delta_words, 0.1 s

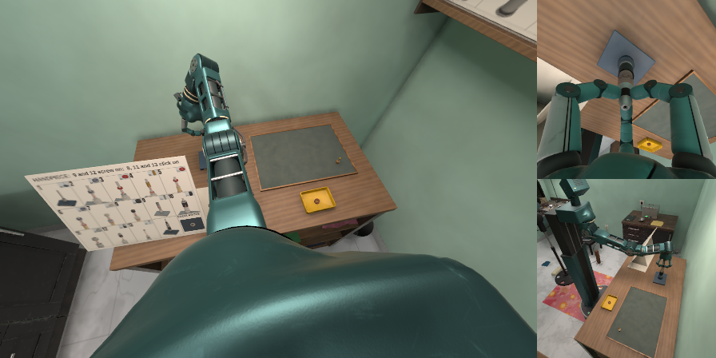R -251 513 516, 0 100 0, 95 0 32, 17, tips 0 -18 137, 13 7 137, -15 9 137. Base. Camera 1494, 0 86 52, 100 0 0

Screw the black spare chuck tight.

R right 0 cw 22 close 17t500513491i484491486m517490486 B500500500
